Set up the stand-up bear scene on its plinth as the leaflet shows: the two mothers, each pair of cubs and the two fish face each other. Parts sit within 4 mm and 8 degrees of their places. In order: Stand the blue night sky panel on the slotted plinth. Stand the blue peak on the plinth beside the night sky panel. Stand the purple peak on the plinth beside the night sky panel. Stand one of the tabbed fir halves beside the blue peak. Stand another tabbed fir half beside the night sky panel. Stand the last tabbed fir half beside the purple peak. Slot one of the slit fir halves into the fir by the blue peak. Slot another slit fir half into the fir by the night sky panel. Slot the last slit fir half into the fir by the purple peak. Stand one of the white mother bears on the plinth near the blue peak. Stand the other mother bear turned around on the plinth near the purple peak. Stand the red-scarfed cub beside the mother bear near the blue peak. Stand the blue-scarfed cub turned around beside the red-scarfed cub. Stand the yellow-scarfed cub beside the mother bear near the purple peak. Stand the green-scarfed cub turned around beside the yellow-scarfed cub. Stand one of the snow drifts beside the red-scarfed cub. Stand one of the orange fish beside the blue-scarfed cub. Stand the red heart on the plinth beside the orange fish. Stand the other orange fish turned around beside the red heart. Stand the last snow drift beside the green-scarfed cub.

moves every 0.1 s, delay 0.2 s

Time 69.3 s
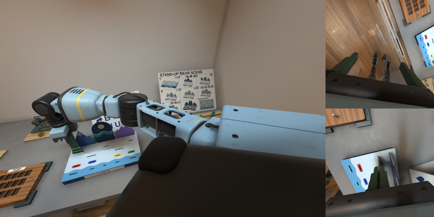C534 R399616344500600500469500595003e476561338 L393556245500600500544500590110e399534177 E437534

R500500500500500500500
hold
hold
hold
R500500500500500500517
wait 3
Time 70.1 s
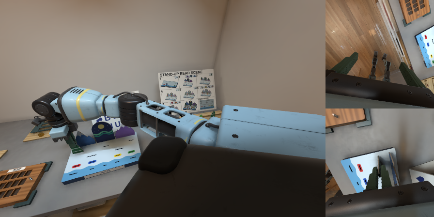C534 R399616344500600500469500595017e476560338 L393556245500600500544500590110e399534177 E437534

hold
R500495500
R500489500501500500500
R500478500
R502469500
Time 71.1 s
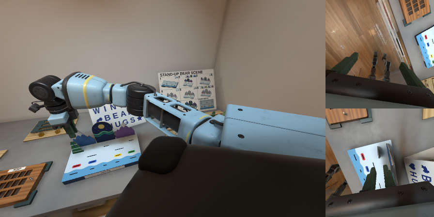C534 R407600346499600501469499595020e482555344 L393556245500600500544500590110e400534177 E437534

R553495512
R553497512
R553497513499501499500
R554498513
R554499512500501500500
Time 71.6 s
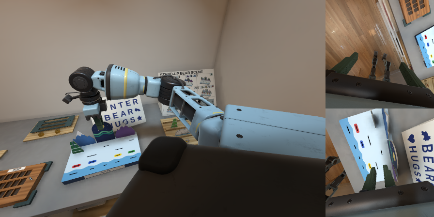C534 R435595353500600501470499595020e508554360 L394555245500600500544500590110e400534177 E437534

R553500512
R553500512
R553500512499501499500
R553501513
R552501513
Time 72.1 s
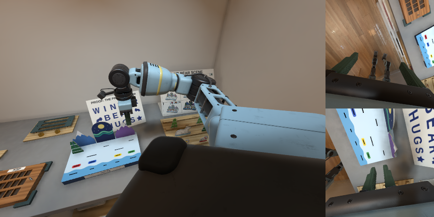C534 R465595360499600501471499596020e538554365 L394555245500600500544500590110e400534177 E437534

R552501512
R553501512500501500500
R553502512
R553502512
R552503512499501500500e543491474
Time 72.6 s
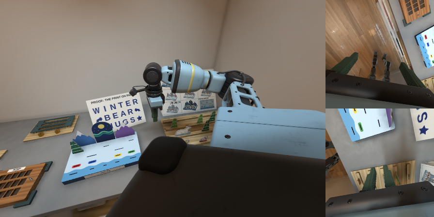C534 R494595367500600501473499596020e567549359 L394555245500600500544500590110e400534177 E437534

R551504513e541494472
R551504513500501500500
R552504512
R553505512
R552506512500501499500e527497470
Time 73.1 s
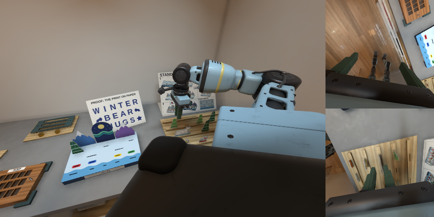C534 R522597374500600500474500597020e591544344 L393556245500600500544500590110e399534177 E437534

R551507513
R549509512501501500500
R546510511
R539511510
R531512508
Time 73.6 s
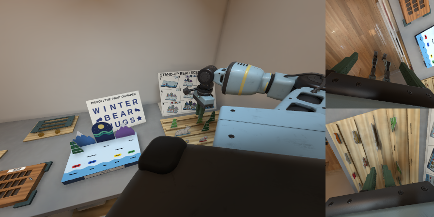C534 R550601381500600500475500597020e605542328 L393556245500600500544500590110e399534177 E437534

R520512505e504505494
R510512502500501500500
R504509501
hold
R499500500
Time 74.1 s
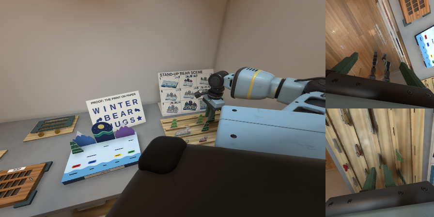C534 R563607384500600500476500597020e609543322 L393556245500600500544500590110e399534177 E437534

hold
hold
hold
R500510500
R500519500500499500500
R500519500
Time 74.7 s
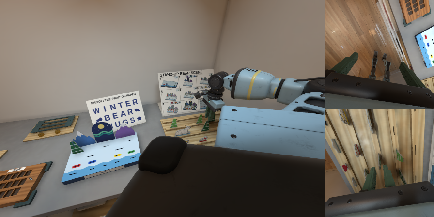C534 R563608384500600500476500597020e609543323 L393556245500600500544500590110e399534177 E437534

R500515500
R500510500
R500505500
hold
hold
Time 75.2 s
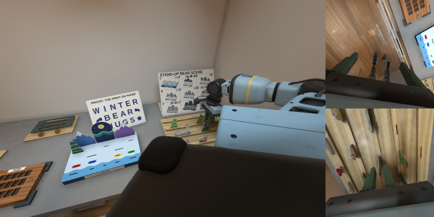C534 R563616384500600500475500597020e608544324 L393556245500600500544500590110e399534177 E437534

R500500500500500500480
hold
hold
hold
R500499501
R500493500
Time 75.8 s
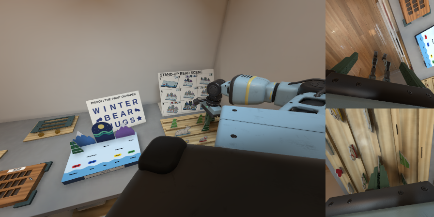C534 R563617384500600500475500597003e608544324 L393556245500600500544500590110e399534177 E437534

R499485500
R493478496e501498498
R484476491e500499500
R471480485e496498505
R460485480499499500500e492498512
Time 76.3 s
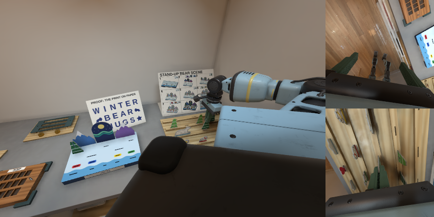C534 R561611383500600500475500597003e608543323 L393556245500600500544500590110e399534177 E437534

R454489478e489500517
R452491479500499500500e485501522
R451494480e481503526
R450495480499499500500e476504530
R450496481499499500500e471504532
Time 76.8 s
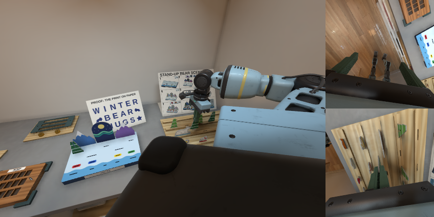C534 R543603374500600500474500597003e604542330 L393556245500600500544500590110e399534177 E437534

R449497483e467507533
R449498485500499500500
R448498486
R448499487500499500500
R448499488
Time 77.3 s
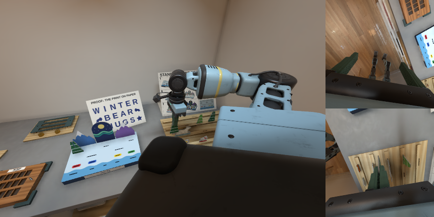C534 R515601364501600500473500596003e587545347 L393556245500600500544500590110e399534177 E437534

R448500490500499500500
R447501491
R446501492500499501500
R447501493e447506511
R447502495500499500500e447505507
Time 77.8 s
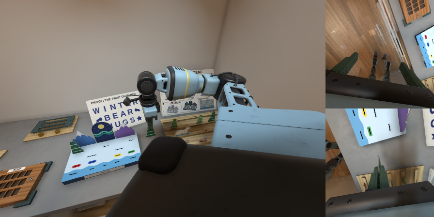C534 R483600357501600500471500596003e559552362 L393556245500600500544500590110e399534177 E437534

R446503497
R447506498500499501500
R448507499
R450508500
R454509501501499500500
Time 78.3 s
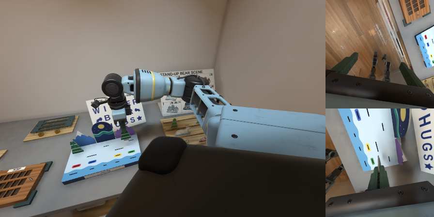C534 R453602354501600499470501595003e529555364 L394555245500600500544500590110e400534177 E437534

R462512502
R471513503
R484514502
R493514502
R498509501
